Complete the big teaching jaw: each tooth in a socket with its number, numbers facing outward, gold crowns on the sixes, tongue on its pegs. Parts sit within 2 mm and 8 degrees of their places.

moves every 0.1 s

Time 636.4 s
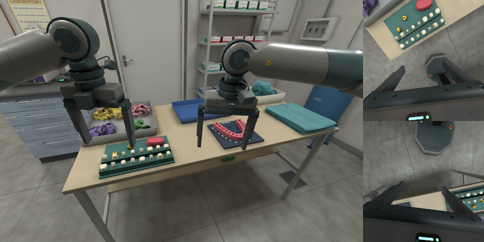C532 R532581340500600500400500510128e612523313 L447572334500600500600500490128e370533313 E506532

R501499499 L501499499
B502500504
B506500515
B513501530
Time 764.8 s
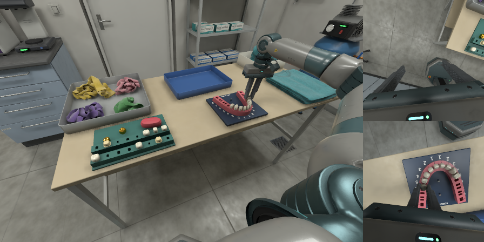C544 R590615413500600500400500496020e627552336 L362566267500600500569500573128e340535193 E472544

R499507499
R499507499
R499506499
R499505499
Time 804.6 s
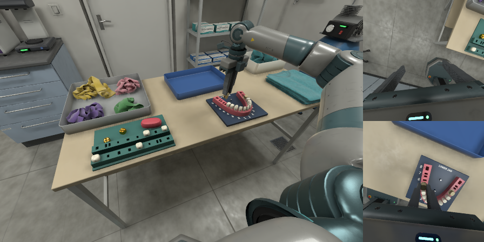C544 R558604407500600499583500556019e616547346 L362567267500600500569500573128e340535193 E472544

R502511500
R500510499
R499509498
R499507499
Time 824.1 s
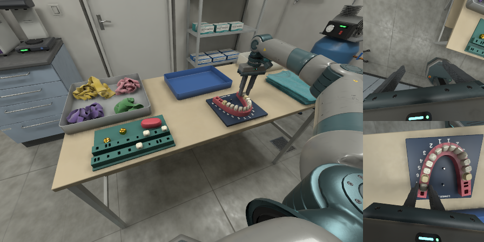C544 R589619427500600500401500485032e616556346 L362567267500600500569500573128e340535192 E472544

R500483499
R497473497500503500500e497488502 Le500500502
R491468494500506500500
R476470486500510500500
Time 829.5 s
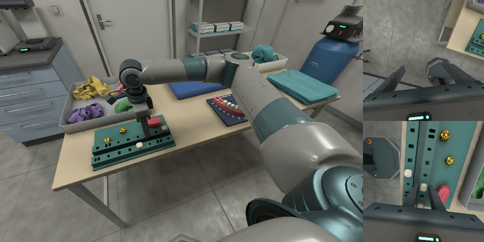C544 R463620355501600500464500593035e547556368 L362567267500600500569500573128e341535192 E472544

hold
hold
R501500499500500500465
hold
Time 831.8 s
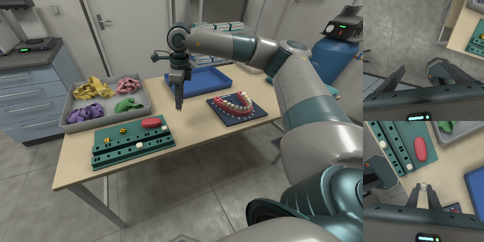C544 R501600378500600500524500597025e584546362 L362567267500600500569500573128e340535192 E472544

R559500538500524500500
R558499539500523500500
R557498539501523500500
R557498537501523499500
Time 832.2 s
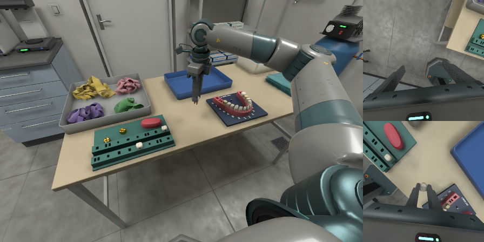C544 R520600391499600499549501587025e597547357 L362567267500600500569500573128e340535192 E472544

R557498535501523499500
R557499536501523499500
R557500537501523500500e520501489
R555503537500522500500e515500491
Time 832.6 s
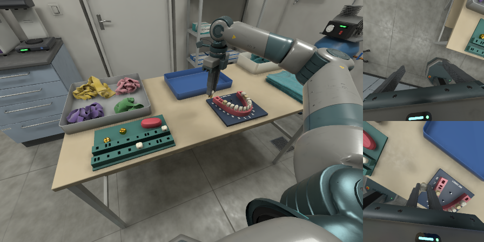C544 R539600403500600500570501571025e606548353 L362567267500600500569500573128e340535192 E472544

R551507534500521500500e512501493
R540512525501517499500
R529516516501513499500
R516517508501508499500
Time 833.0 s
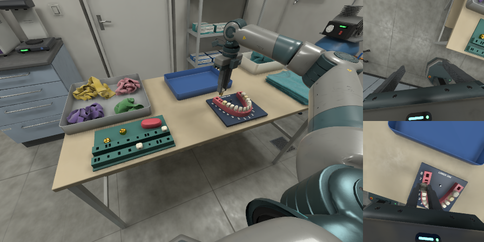C544 R553604413500600499584501554025e610550350 L362568267500600500569500573128e340535192 E472544

R507515504
R502512501
R499510500
R499508499
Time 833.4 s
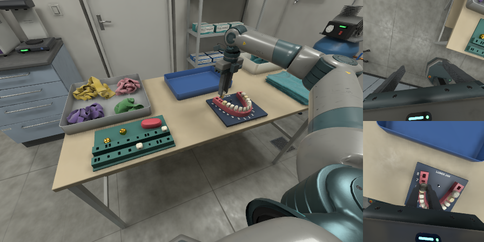C544 R555609414500600500586500552025e610551350 L362568267500600499569500573128e340535192 E472544

R500507498
R500505498
R500503499
R500501499
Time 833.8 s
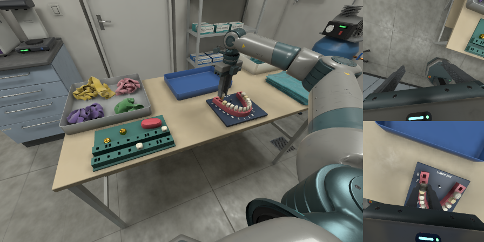C544 R555611414500600500586500552025e611552350 L362568267500600500569500573128e340535192 E472544

R500500499
hold
hold
R500499499
hold
R499499499
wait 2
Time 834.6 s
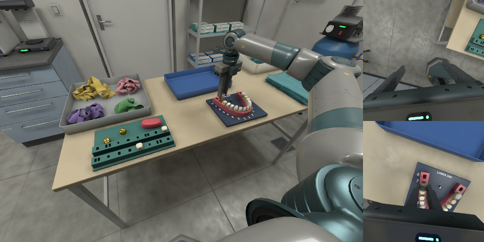C544 R555611414500600500586500552025e610552350 L362568267500600500569500573128e340535192 E472544

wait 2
R500500499
R499501499
R499503499
R499505499
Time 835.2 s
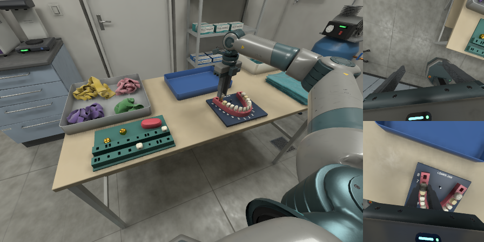C544 R554612414500600500586500552025e610553350 L362568267500600500569500573128e340535192 E472544

R500506499
R500507499
R501507499
R501507499
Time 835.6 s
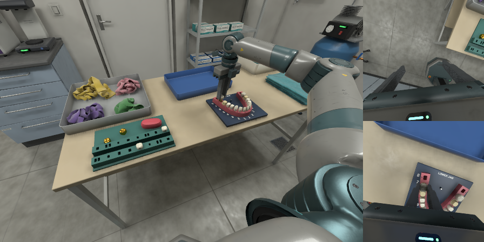C544 R554615414500600500586500552025e610553350 L362568267500600500569500573128e340535192 E472544

R501506500
R500506500
R500506500
R499507499
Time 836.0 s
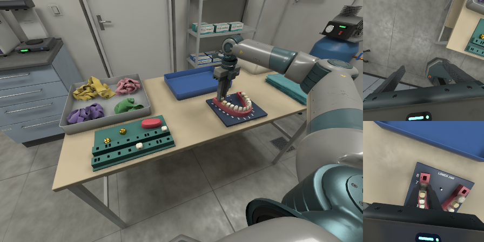C544 R555617414500600500586500552025e610554350 L362568267500600500569500573128e340535192 E472544

R499508499
R499507500
R499506500
hold
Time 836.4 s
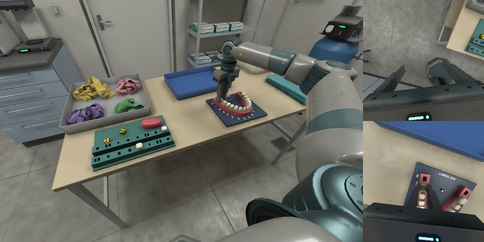C544 R555619414500600499586500552025e610555350 L362568267500600500569500573128e340535192 E472544

R499502500
hold
hold
R500499500
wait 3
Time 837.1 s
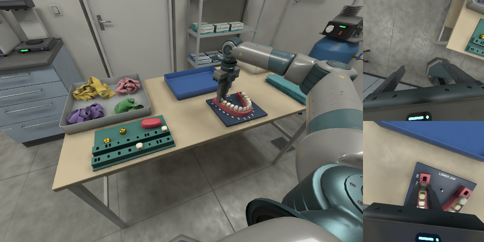C544 R555619414500600499586500552025e610555350 L362568267500600500569500573128e340535193 E472544

R500499499500500500500
hold
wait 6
R500499499500500500514
R500499499500500500508
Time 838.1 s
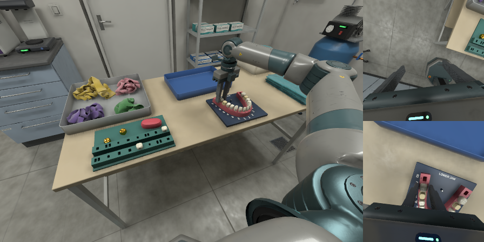C544 R555619414501600499586500552039e610555350 L362568267500600500569500573128e340535192 E472544

hold
R501499499
hold
R500495499501500501500
R499489499
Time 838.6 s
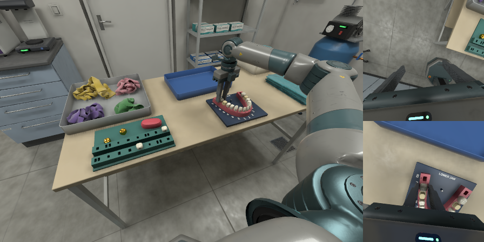C544 R555619414500600499586500552033e610555350 L362568267500600499569500573128e340535192 E472544

R498479497501498501500
R496470495500495500500
R487468487500490500500
R473472478500485500500
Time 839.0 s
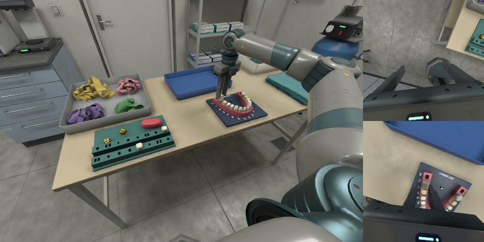C544 R552610412500600500582500558033e610553350 L362568267500600499569500573128e340535192 E472544

R460481467500482500500
R450488459500479500500
R446494455500478500500
R445497454500478500500e479496512
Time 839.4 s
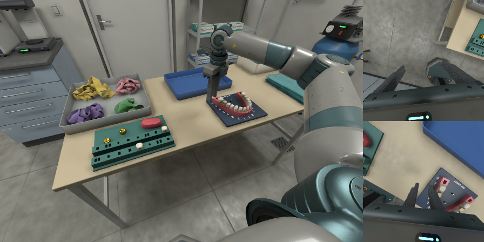C544 R536606399500600501566499575033e607552352 L362568267500600499569500573128e340535192 E472544

R445499454499478500500
R444500453499477500500
R443500453499477500500
R443500454499477500500
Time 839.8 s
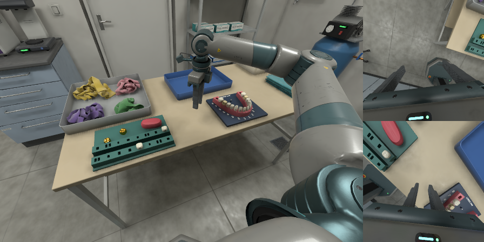C544 R517606384501600501544499590033e598550357 L362568267500600499569500573128e340535192 E472544

R443499455499477501500
R443499455499477501500
R443499456499478501500e451496516
R443498456500478500500e447495515
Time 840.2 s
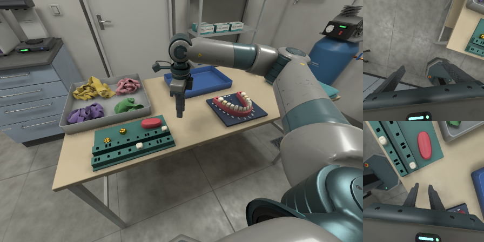C544 R497606370500600500519500598033e584550363 L362568267500600499569500573128e340535192 E472544

R444498457500477500500
R445499456500477500500
R445500454499477501500
R444500453499478501500
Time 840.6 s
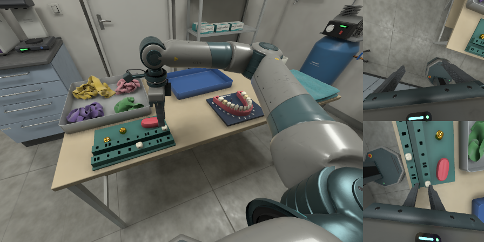C544 R479605355501600500492500600033e564548367 L362567267500600500569500573128e341534193 E472544

R446501454500478501500
R449502457500479500500
R459506464500482500500
R470510473500486501500
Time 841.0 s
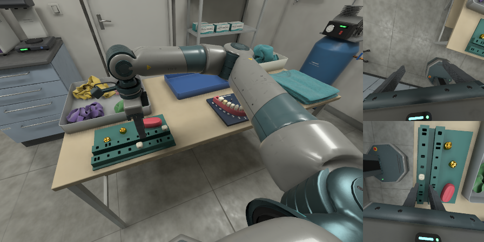C544 R462606342501600500470500595033e544548367 L362567267500600500569500573128e341534193 E472544

R482512483500491501500
R492511491
R498509496
R501506499
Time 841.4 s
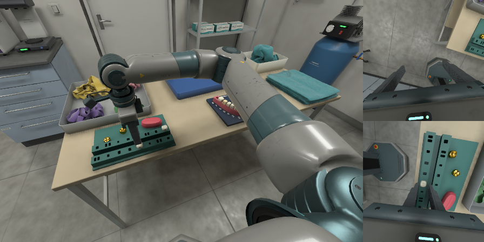C544 R459610339500600501464500593033e538551367 L362567267500600500569500573128e341534193 E472544

R501505500
R501504500
hold
hold
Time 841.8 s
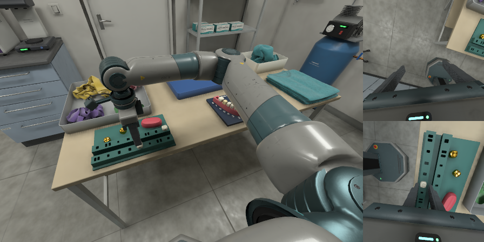C544 R459611339500600500464500593033e538552367 L362567267500600500569500573128e341534193 E472544

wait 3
R502500500
hold
R503499500
R502499500
hold
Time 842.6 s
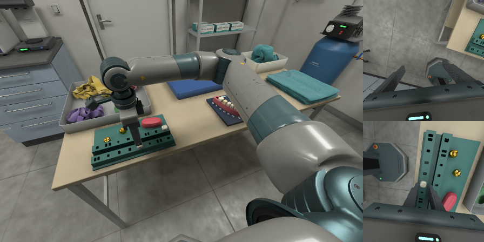C544 R459612339500600500464500593033e539552367 L362567267500600500569500573128e341534193 E472544

hold
R502503499
R502508499
R503516499
R503521499
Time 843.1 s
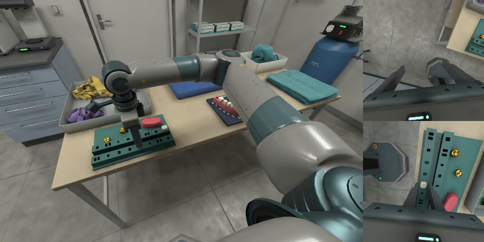C544 R459615339500600500464500593033e539553367 L362567267500600500569500573128e341534193 E472544

R502520499
R501514500
R501507500
R501503500
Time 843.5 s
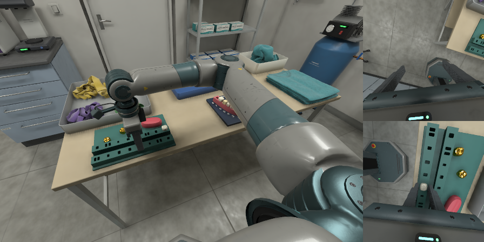C544 R459620339500600500464500593033e539557367 L362567267500600500569500573128e341534193 E472544

hold
R501500500500500500467
hold
R501499499
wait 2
